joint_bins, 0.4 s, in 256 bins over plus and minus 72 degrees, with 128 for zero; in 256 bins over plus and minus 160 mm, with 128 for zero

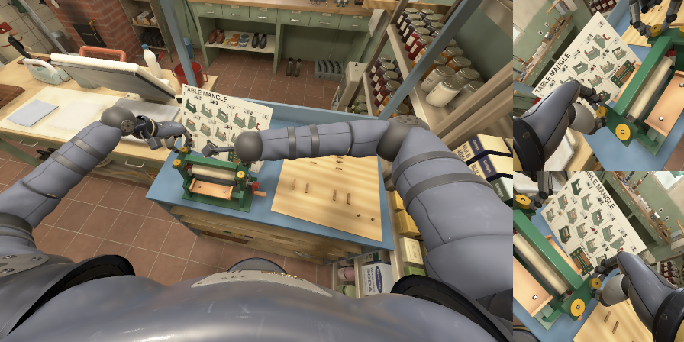R joints 75 12 -98 104 36 -81 90, 483 67 222, -1 0 -100, 99 16 -1, 17, tips 15 30 124, 24 61 125, 6 63 125, -9 40 61, -21 40 56. L joints 25 58 -30 105 67 -60 -8, 518 295 222, -1 0 -100, -81 58 1, 17, tips 15 -31 124, 25 -62 126, 6 -63 125, -10 -40 62, -21 -40 55. Torso joints 910. Base. Camera 119 5 747, 52 3 -85, 6 -100 0

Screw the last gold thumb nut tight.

118 107 138 106 131 83 176 6 128 125 129 128 130 129 128 129 129 128 128 126 128 129 126 148 117 120 97 168 96 41 4 128 128 128 128 128 128 127 129 128 128 127 125 127 127 126 128 128 128 128
